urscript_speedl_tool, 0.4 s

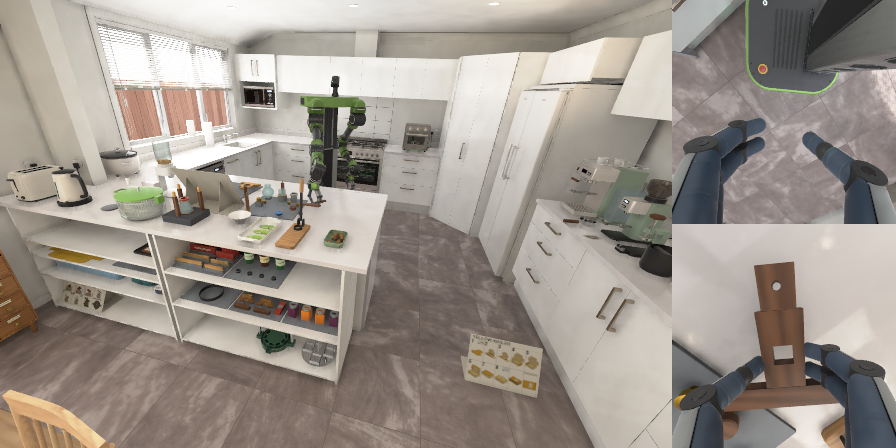R -113 710 1796, 12 98 -17, 72 -20 -66, 38, tips 0 -28 144, 12 27 146, -12 27 146. L 179 913 2741, 0 100 0, -58 0 82, 40, tips 0 29 145, 12 -28 146, -12 -28 146. Base. Camera 1675, 2 44 90, 100 -4 0

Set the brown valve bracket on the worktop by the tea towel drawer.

speedl(in_tool([0.003, 0.005, 0.005, 0.03, 0.12, -0.70]), a=5) # right
rq_move(209) # right
set_thumb([0.000, 0.000, 0.000]) # right
set_index([0.000, 0.000, 0.000]) # right
set_middle([0.000, 0.000, 0.000]) # right
speedl(in_tool([0.000, 0.000, 0.000, 0.00, 0.00, 0.00]), a=5) # left
rq_move(174) # left
set_thumb([0.000, 0.000, 0.000]) # left
set_index([0.000, 0.000, 0.000]) # left
set_middle([0.000, 0.000, 0.000]) # left
set_base([0.000, 0.000, 0.000])
